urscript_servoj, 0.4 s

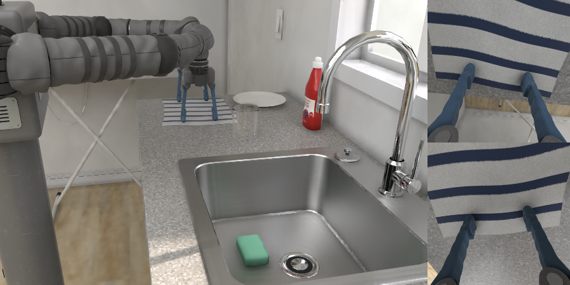R joints 86 -17 -91 47 -126 106 -51, 555 180 927, 0 0 -100, 99 -15 0, 90. L joints 79 54 -80 79 -132 110 -110, 593 407 927, 0 0 -100, -99 16 0, 89. Camera 213 -1062 1373, 28 88 -39, 95 -30 0
servoj([1.5063, -0.2951, -1.5962, 0.8160, -2.1932, 1.8426, -0.8905]) # right
rq_move(70) # right
servoj([1.3851, 0.9406, -1.3909, 1.3836, -2.3037, 1.9201, -1.9143]) # left
rq_move(72) # left

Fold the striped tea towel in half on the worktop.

servoj([1.5054, -0.2826, -1.5961, 0.8341, -2.1939, 1.8411, -0.8842]) # right
rq_move(108) # right
servoj([1.3807, 0.9412, -1.3900, 1.3923, -2.3037, 1.9170, -1.9045]) # left
rq_move(101) # left
